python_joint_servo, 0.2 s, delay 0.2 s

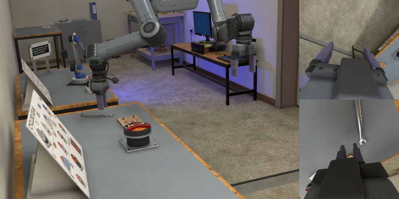R joints 54 5 131 115 72 -48 -75, 64 -459 919, 0 0 -100, -65 76 0, 26. L joints 30 -12 -28 76 15 -109 16, 539 -4 1080, 0 0 -100, 0 -100 0, 94. Torso joints 633. Base. Camera 1768 -1245 1488, -82 50 -28, 54 84 -7
right.servo_j([0.946, 0.081, 2.289, 2.001, 1.258, -0.832, -1.316])
right.gripper.move(0.026)
left.servo_j([0.529, -0.210, -0.495, 1.325, 0.260, -1.896, 0.281])
left.gripper.move(0.094)
torso.move(0.633)
base.move(0.000, 0.000, 0.000)

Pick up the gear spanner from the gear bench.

right.servo_j([0.781, 0.170, 2.387, 1.931, 1.307, -0.942, -1.515])
left.servo_j([0.531, -0.210, -0.495, 1.323, 0.260, -1.895, 0.281])
